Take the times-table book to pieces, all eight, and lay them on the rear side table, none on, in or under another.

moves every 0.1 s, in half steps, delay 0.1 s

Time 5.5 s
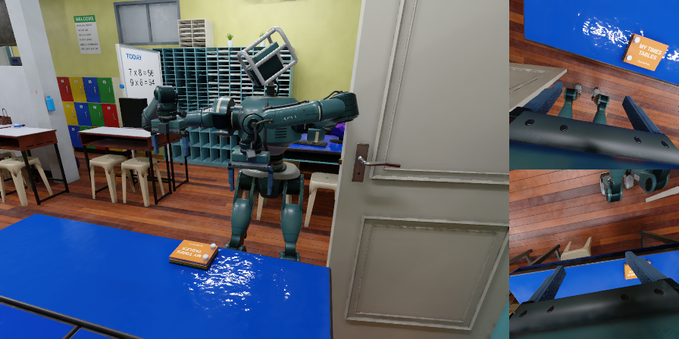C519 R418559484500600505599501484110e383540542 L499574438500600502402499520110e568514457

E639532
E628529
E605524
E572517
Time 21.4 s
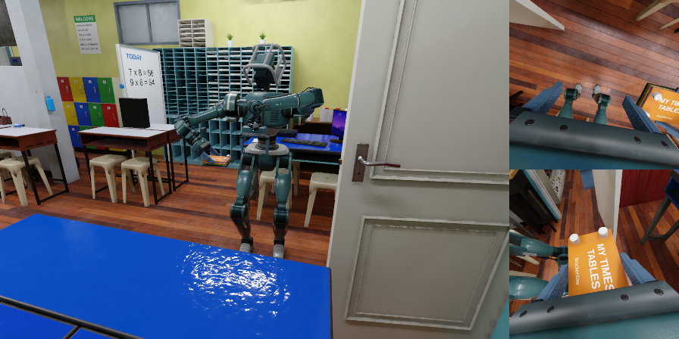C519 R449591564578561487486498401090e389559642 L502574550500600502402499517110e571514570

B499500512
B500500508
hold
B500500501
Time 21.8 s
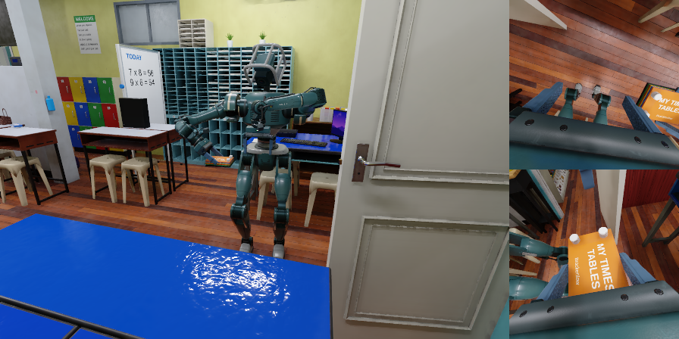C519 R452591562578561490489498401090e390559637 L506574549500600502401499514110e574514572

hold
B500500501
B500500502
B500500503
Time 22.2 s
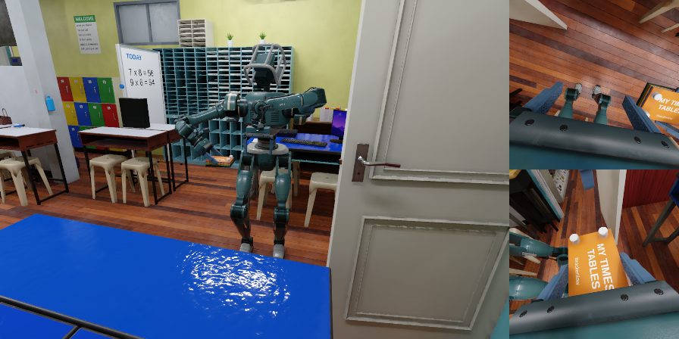C519 R452591562578561490489498401090e390559637 L506574549500600502401499514110e574514572

B500500504
B500500504
B500500504
B500500504
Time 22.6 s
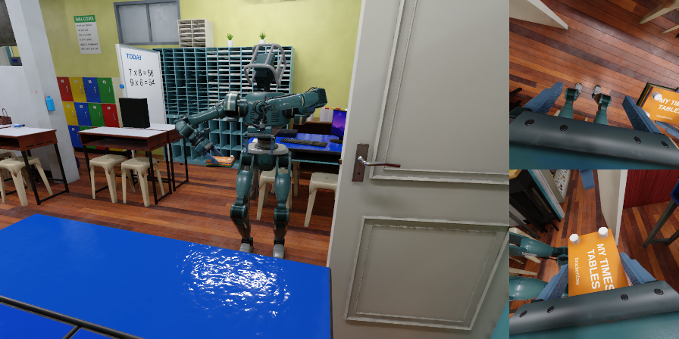C519 R453591561579561491490498401090e391559636 L507574549500600502401499513110e575514573

B500500505
B500500506
B500500506
B500500506
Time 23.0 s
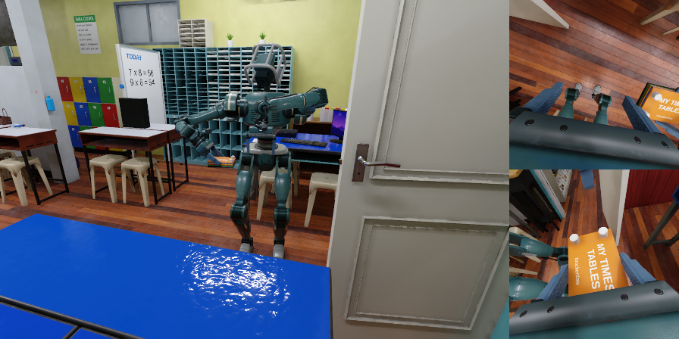C519 R455591560579561492492498400090e391559634 L509574549500600502401499511110e577514574

B500500507
B500500508
B500500508
B500500508
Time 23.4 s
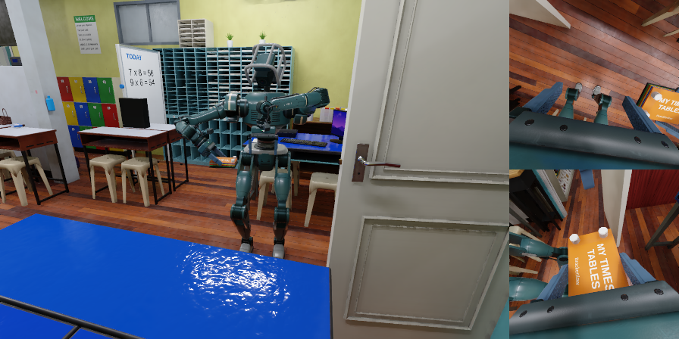C519 R458591558579561494494498400090e392559631 L512574549500600502400499509110e579514575

B500500508
B500500508
B500500508
B500500508
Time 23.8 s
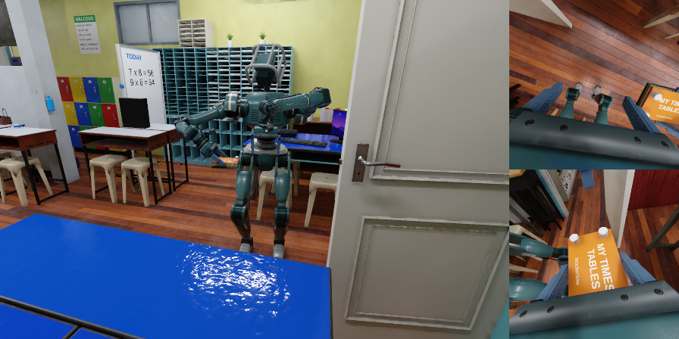C519 R460591557579561496496498400090e393559628 L515574549499600502400499507110e581514577

B500500509
B500500509
B500500509
B500500508
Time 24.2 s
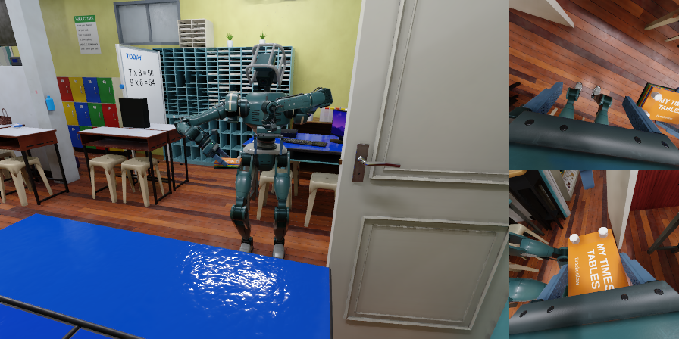C519 R463591555579561498499498400090e394559624 L518574549499600502400499504110e584514578

B500500508
B500500509
B500500509
B500500508
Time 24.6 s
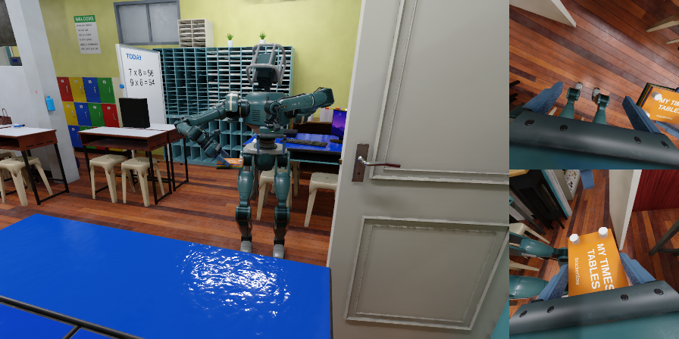C519 R466591554579561500502498400090e395559621 L521574549499600502400499501110e586514580

B500500508
B500500508
B500500507
B500500507
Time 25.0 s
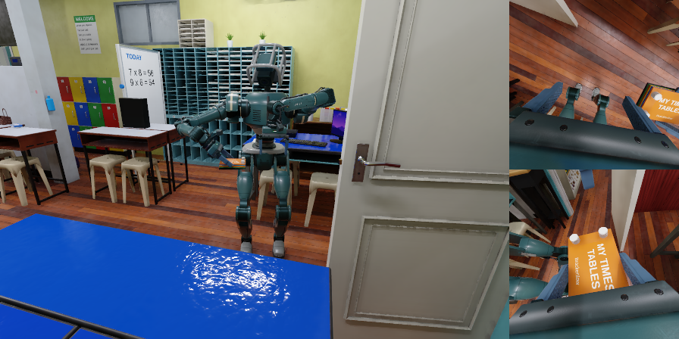C519 R469591553579561502504498400090e396559618 L524574549499600502400499499110e588514582

B500500507
B500500506
B500500505
B500500505
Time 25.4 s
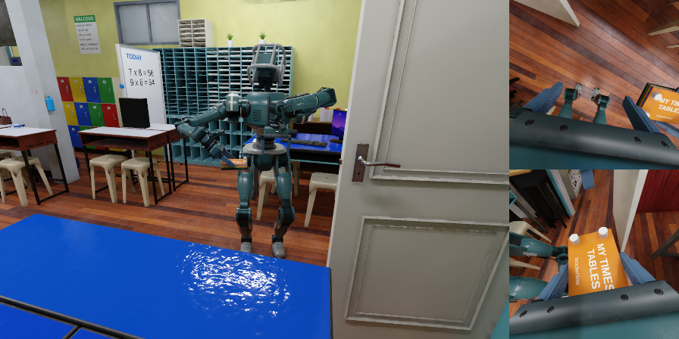C519 R471591552579561504506498400090e397559616 L527574549499600502400499497110e590514583

B500500505
B500500505
B500500504
B500500503
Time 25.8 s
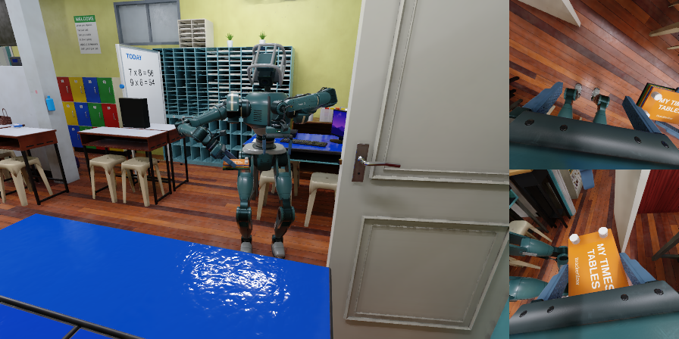C519 R473591551579561505508498400090e398559614 L528574549499600502400499495110e591514584

B500500503
hold
B500500501
hold
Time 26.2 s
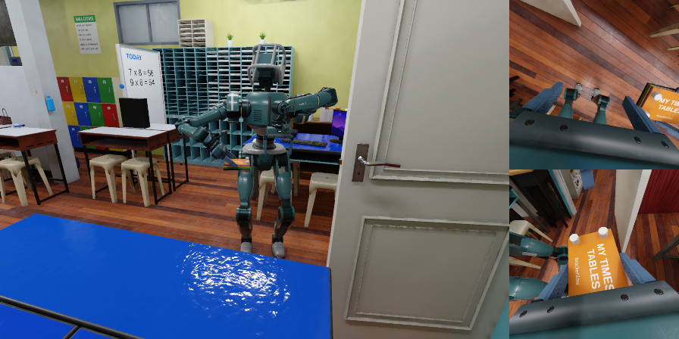C519 R474591551579561505509498400090e399559613 L529574549499600502400499495110e592514585

B500500501
B500500503
B500500507
B500500511
B500500512
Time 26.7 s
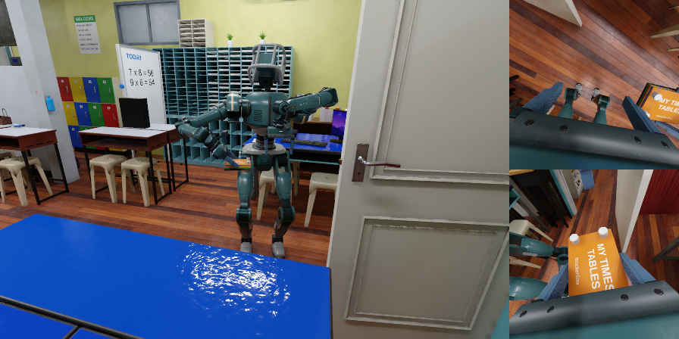C519 R476591550579561507510498401090e399559611 L531574549499600502400499493110e593514586

B500500509
B500500504
hold
B500500501
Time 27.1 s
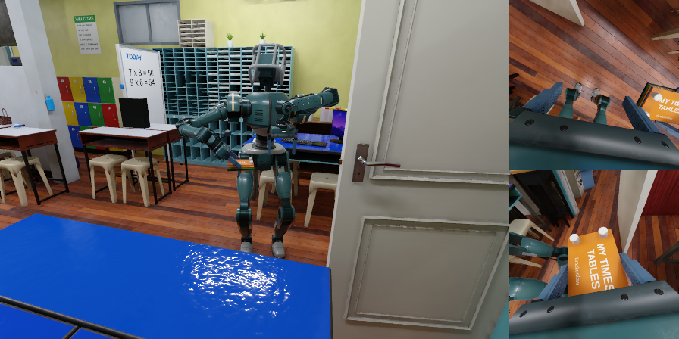C519 R478591549579561508512498401090e401559608 L534574550499600502400499491110e595514588

hold
B500500502
B500500503
B500500503
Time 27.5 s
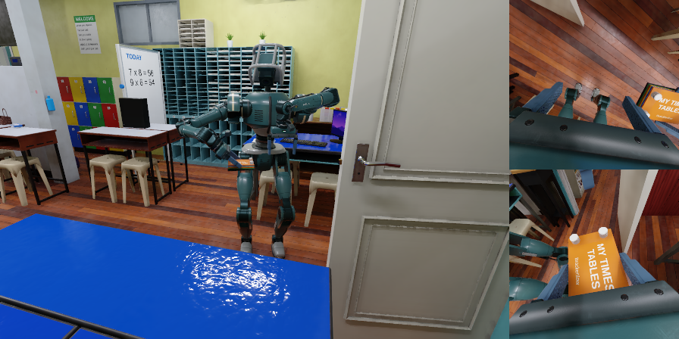C519 R479591549579561509513498401090e401559608 L534574550499600502400499490110e595514588

B500500503
B500500504
B500500505
B500500506
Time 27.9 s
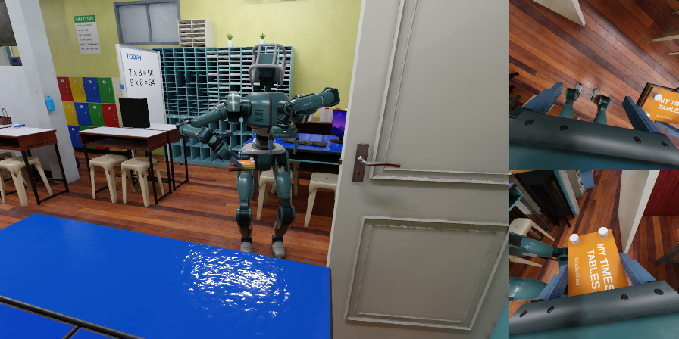C519 R480591549579561510514498401090e402559607 L536574550499600502401499489110e596514589

B500500506
B500500506
B500500506
B500500507
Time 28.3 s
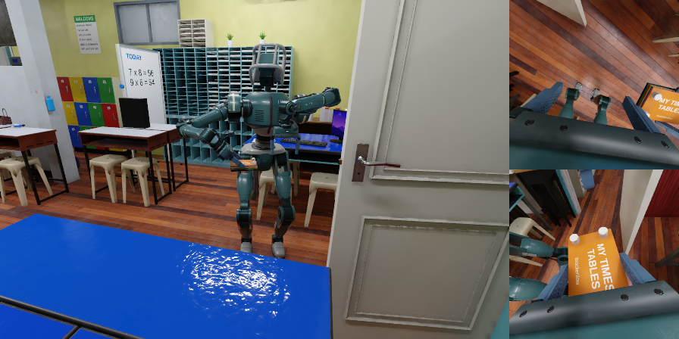C519 R483591548578561511516498401090e403559604 L538574550499600502401499487110e597514590

B500500507
B500500508
B500500508
B500500508
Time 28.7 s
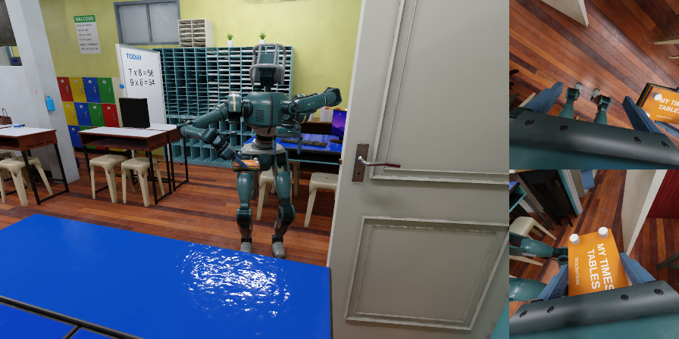C519 R485591547578561513518498402090e404559602 L541574551499600502401499485110e599514592

B500500508
B500500508
B500500508
B500500509
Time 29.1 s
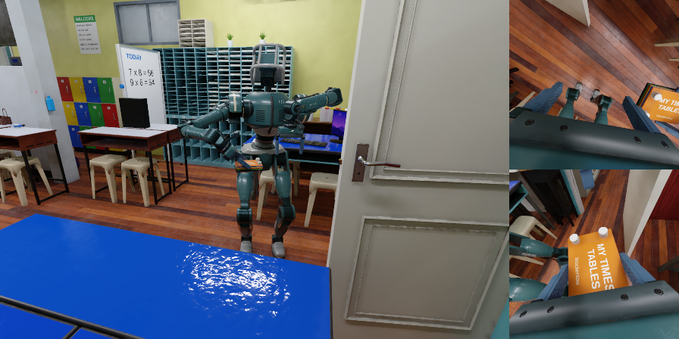C519 R488591546578561515521498402090e406559599 L543574551499600502402499483110e601514594

B500500509
B500500509
B500500509
B500500508
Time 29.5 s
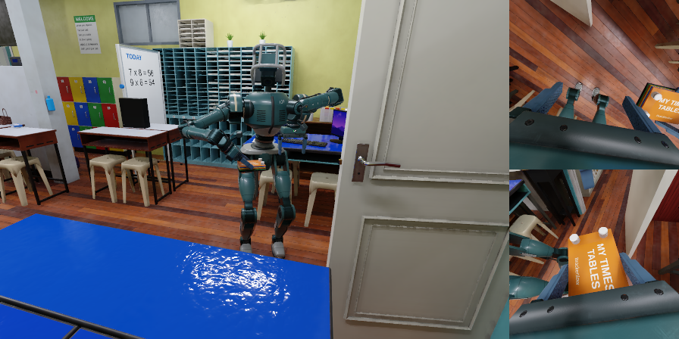C519 R492591545577561517523498403090e408559596 L547574552499600502402499480110e603514597

B500500508
B500500508
B500500508
B500500508
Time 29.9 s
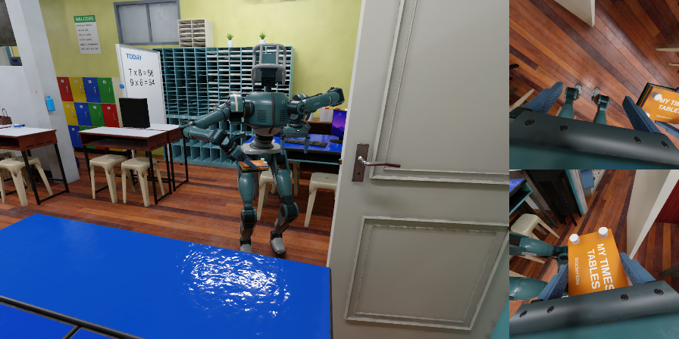C519 R495591545577561519526498403090e410559593 L550574553499600502403499477110e605514599

B500500508
B500500508
B500500507
B500500506
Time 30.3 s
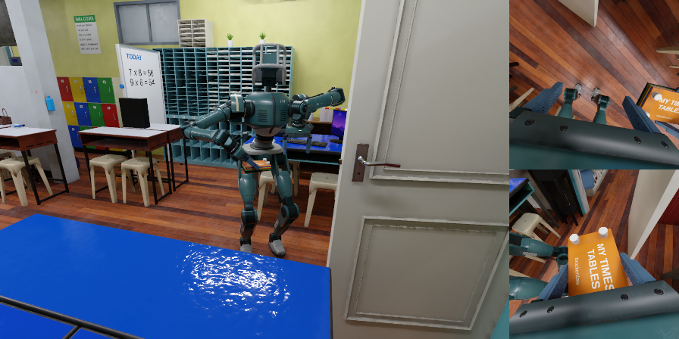C519 R498591544576561521528498404090e411559590 L552574554499600502403499475110e606514601

B500500506
B500500506
B500500506
B500500505
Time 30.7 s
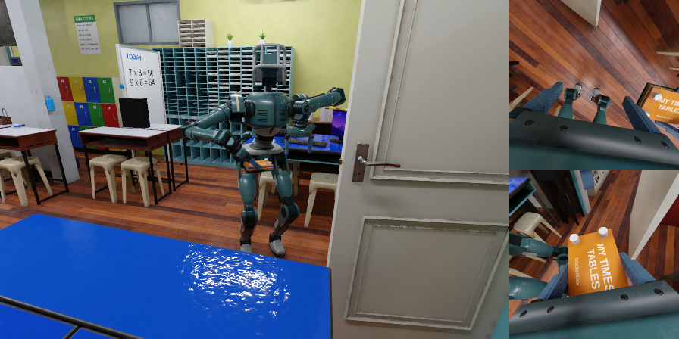C519 R500591544576561522530498405090e413559588 L555574554499600502404499473110e608514603

B500500504
B500500504
B500500503
B500500502
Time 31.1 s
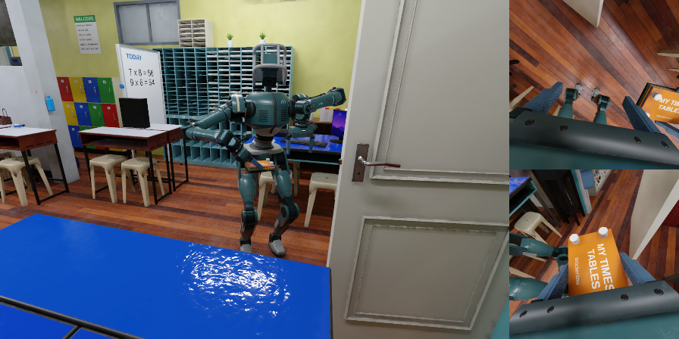C519 R502591544576561523531498405090e414559587 L556574555499600502404499472110e609514604

B500500502
hold
B500500501
hold
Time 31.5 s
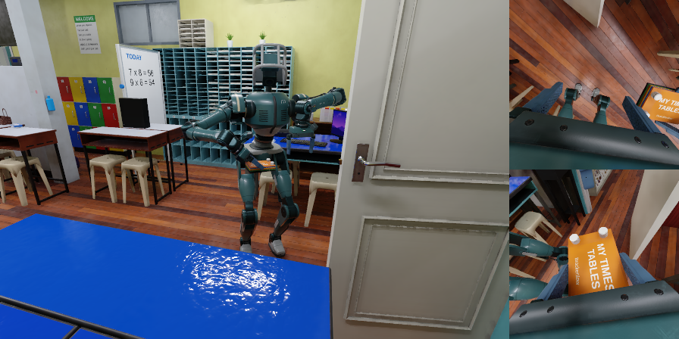C519 R502591544575561524532498405090e415559586 L557574555499600502404499471110e609514605

B500500503
B500500507
B500500511
B500500512
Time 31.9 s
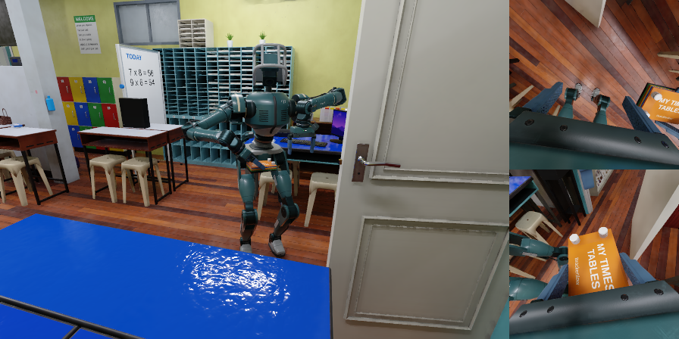C519 R504591543575561525533498406090e415559585 L558574556499600502405499470110e610514606

B500500509
hold
hold
hold
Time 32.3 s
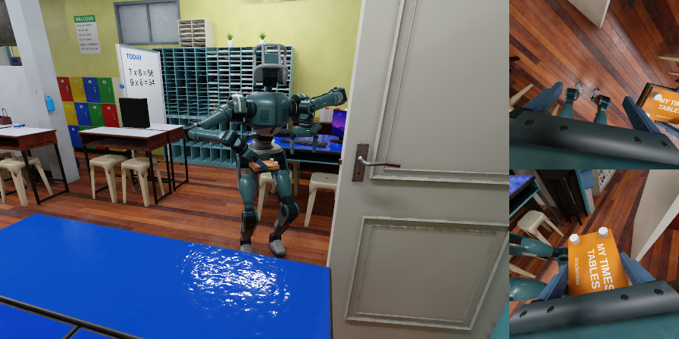C519 R507591543574561527535498406090e418559582 L561574557499600502405499468110e611514608

B500500501
B500500503
B500500503
B500500503
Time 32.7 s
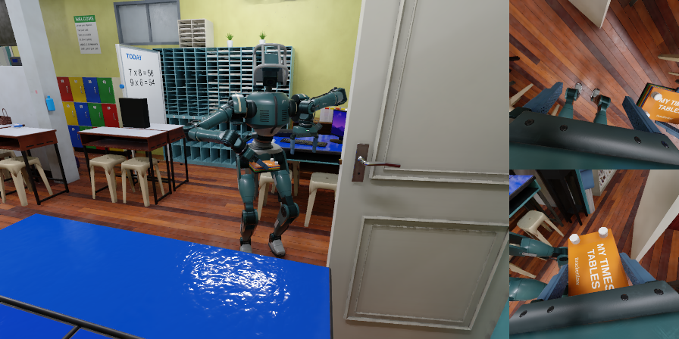C519 R508591543574561527536498407090e418559582 L561574557499600502405499467110e611514608

B500500504
B500500505
B500500505
B500500505
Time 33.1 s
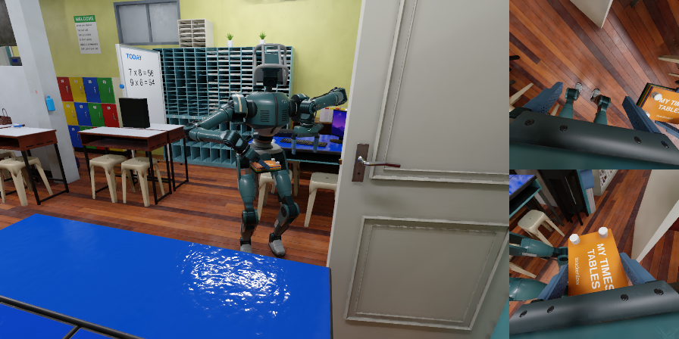C519 R509591543574561528537498407090e419559581 L563574557499600502406499466110e612514609

B500500505
B500500506
B500500507
B500500507
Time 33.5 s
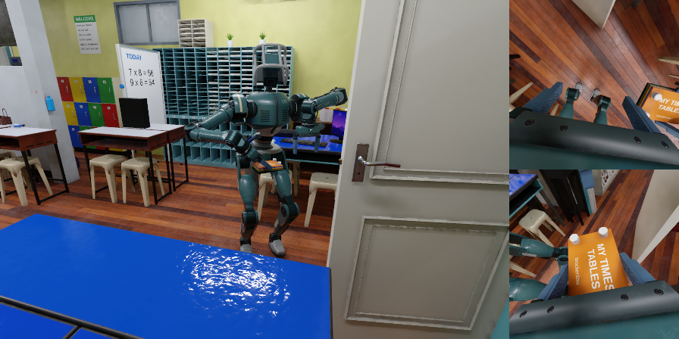C519 R511591543574561529538498408090e420559579 L564574558499600502407499465110e613514611

B500500507
B500500507
B500500508
B500500508
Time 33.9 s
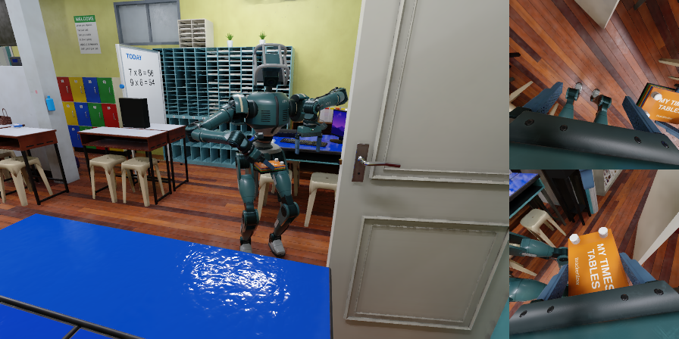C519 R514591543573561531540498409090e422559577 L567574559499600502407499462110e614514613

B500500509
B500500509
B500500509
B500500508
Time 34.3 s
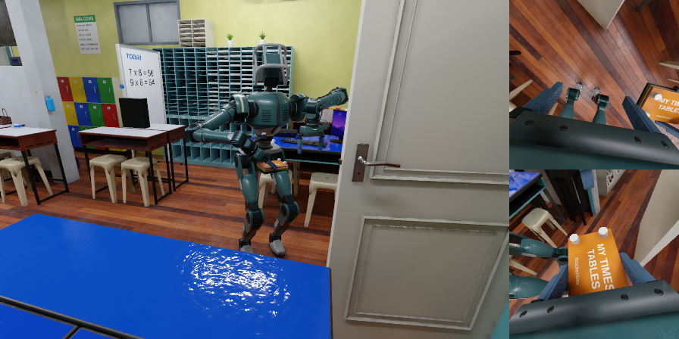C519 R518591543572561533543498410090e425559575 L570574561498600502408499460110e616514616

B500500508
B500500509
B500500509
B500500508
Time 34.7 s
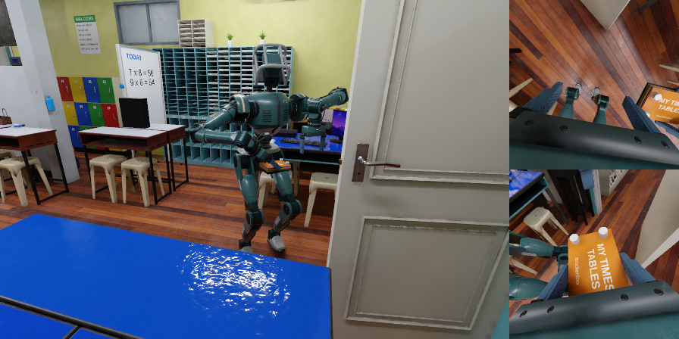C519 R521591543571561535545498411090e427559572 L573574562498600502410499457110e617514618

B500500508
B500500509
B500500508
B500500508
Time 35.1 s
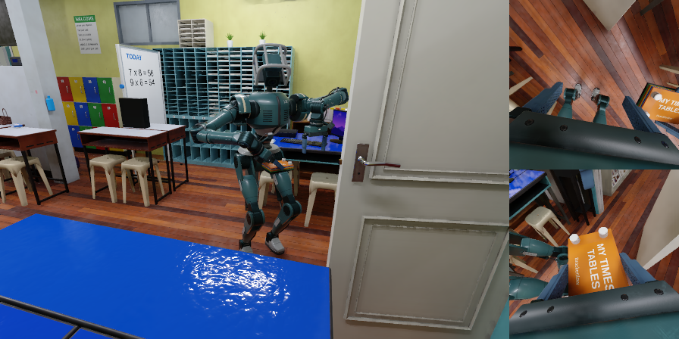C519 R524591543570561537548498412090e430559570 L575574564498600502411499455110e618514621

B500500508
B500500507
B500500507
B500500507
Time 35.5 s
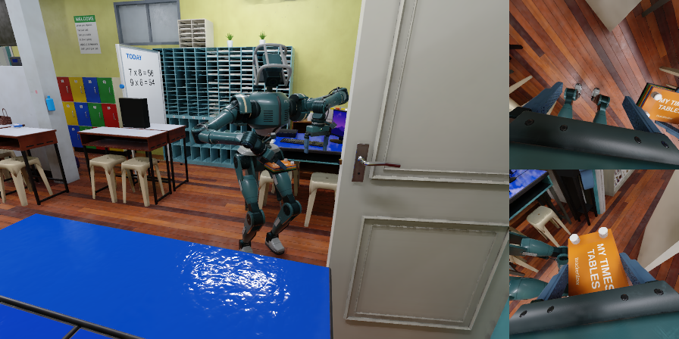C519 R527591543569561538550498413090e432559568 L578574565498600502412499453110e619514623

B500500506
B500500505
B500500505
B500500505
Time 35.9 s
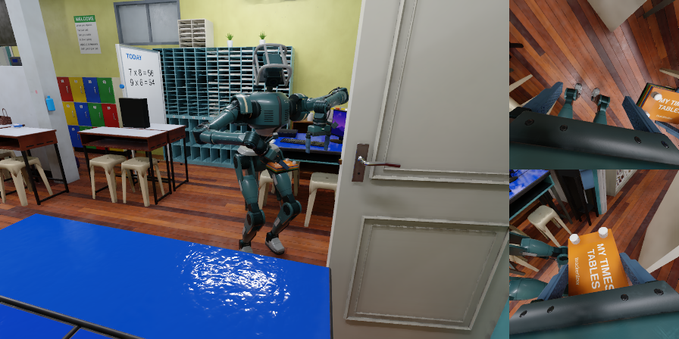C519 R529591543569561539551498414090e434559566 L580574566498600502413499451110e620514625

B500500505
B500500504
B500500503
B500500502
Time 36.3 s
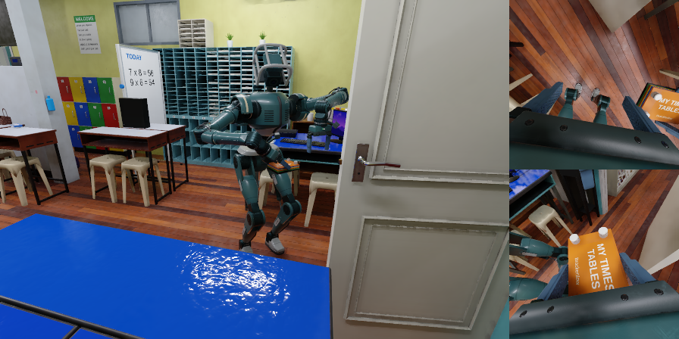C519 R531591543568561540552498415090e436559565 L581574567498600502413499450110e621514627

B500500502
hold
hold
B500500501
B500500504
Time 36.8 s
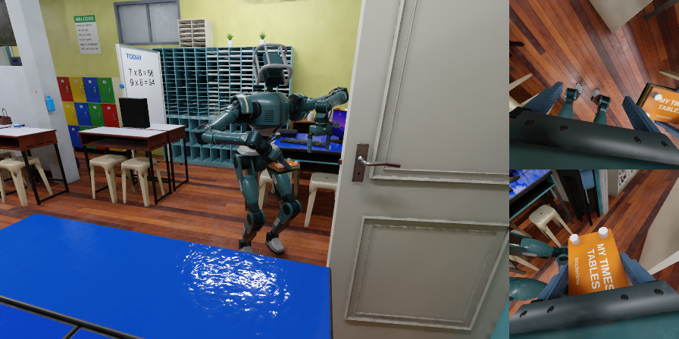C519 R532591543568561541553498415090e436559564 L582574567498600502413499450110e621514627

B500500508
B500500511
B500500512
B500500509
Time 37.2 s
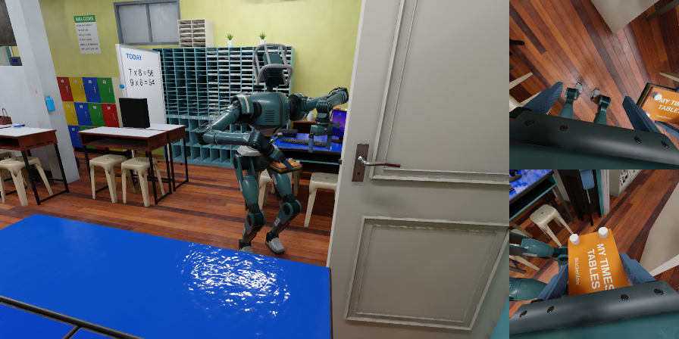C519 R534591544567561542555498416090e439559563 L584574569498600502415499448110e622514630

hold
hold
B500500501
hold
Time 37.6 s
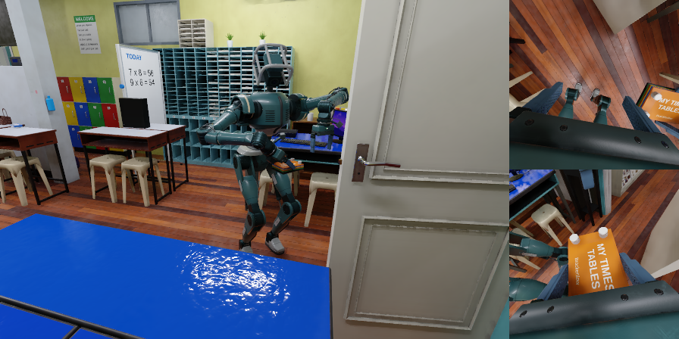C519 R536591544566561543556498417090e440559561 L585574570498600502415499447110e622514631

B500500502
B500500503
B500500503
B500500504
